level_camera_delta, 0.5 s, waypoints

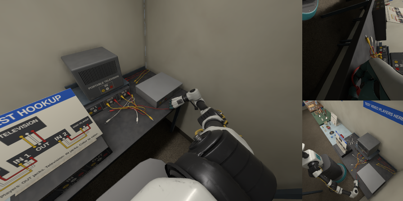R 180 669 570, -36 79 50, -81 0 -59, 0, tips 17 37 106, 19 54 107, 7 44 64, -10 42 57, -22 41 51. Base. Head -38 45. Camera 670, 1 73 69, 100 -1 0

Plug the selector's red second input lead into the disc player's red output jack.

R500500500500500500514t500490501i498512500m499499509r500498508l501499507 B500500500
